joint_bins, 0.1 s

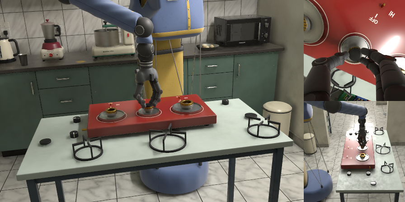R joints 91 61 -115 108 -67 -7 33, 654 -446 112, 0 -1 -100, -22 98 -1, 31, tips 0 -27 176, 15 27 178, -15 26 178. Torso joints 866. Base. Camera 1953 -950 632, -87 35 -34, 39 92 -5

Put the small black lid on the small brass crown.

128 128 128 128 128 128 128 62 128 127 128 128 129 128 128 129 128 128 128 128 128
